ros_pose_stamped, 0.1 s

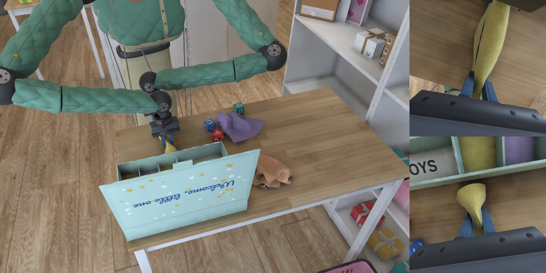R 561 -119 38, 10 -1 -99, -9 -100 0, 19. L 418 -110 39, 11 0 -99, -4 -100 0, 18. Base. Camera 1492 -335 962, -67 28 -68, 42 91 -4
right_pose: {position: {x: 0.5613, y: -0.1189, z: 0.0380}, orientation: {x: 0.998, y: -0.046, z: 0.052, w: 0.003}}
right_gripper: {position: 0.0186}
left_pose: {position: {x: 0.4185, y: -0.1101, z: 0.0387}, orientation: {x: -0.998, y: 0.018, z: -0.053, w: 0.001}}
left_gripper: {position: 0.0178}
base: {forward: 0.0000, left: 0.0000, turn_left: 0.000}

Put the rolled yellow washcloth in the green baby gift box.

right_pose: {position: {x: 0.5627, y: -0.1195, z: 0.0606}, orientation: {x: 0.996, y: -0.054, z: 0.066, w: 0.003}}
right_gripper: {position: 0.0171}
left_pose: {position: {x: 0.4216, y: -0.1090, z: 0.0604}, orientation: {x: -0.997, y: 0.027, z: -0.065, w: -0.001}}
left_gripper: {position: 0.0208}
